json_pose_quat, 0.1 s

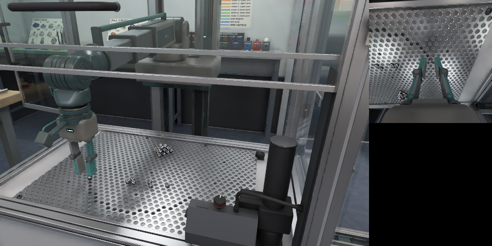R 776 36 41, 0 0 -100, 0 -100 0, 19. Camera 1221 408 382, -88 -25 -39, -27 96 0
{"arm": {"position": [0.776, 0.036, 0.041], "rotation": [0.001, 1.000, -0.001, -0.001], "gripper": 0.019}}

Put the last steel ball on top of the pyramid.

{"arm": {"position": [0.776, 0.036, 0.023], "rotation": [0.000, 1.000, -0.001, 0.000]}}
